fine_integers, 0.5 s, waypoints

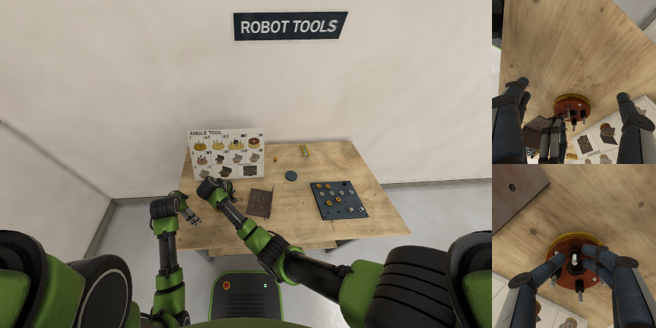R 489 102 56, 0 0 -100, -75 66 0, 24, tips 0 -21 145, 12 20 147, -12 20 146. L 427 262 97, 13 -22 -97, 86 50 0, 126, tips 0 75 145, 12 -74 147, -12 -74 147. Base. Head 0 52. Camera 108 2 846, 62 0 -78, 0 -100 0
48855,10222,5590,-12961,28577,-11,2420,0,-2106,14535,1151,2034,14670,-1152,2013,14616,42702,26250,9721,14474,25205,-1907,12610,0,7518,14543,1152,-7408,14653,-1151,-7407,14654,0,0,0,8,9009

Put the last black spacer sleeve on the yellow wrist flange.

49860,4223,11590,-12966,28584,-13,2433,0,-2115,14531,1151,2021,14675,-1151,2032,14605,42692,26199,9742,14460,25211,-1917,12610,0,7519,14543,1151,-7410,14652,-1152,-7410,14652,2,-13,-1,-6,9005
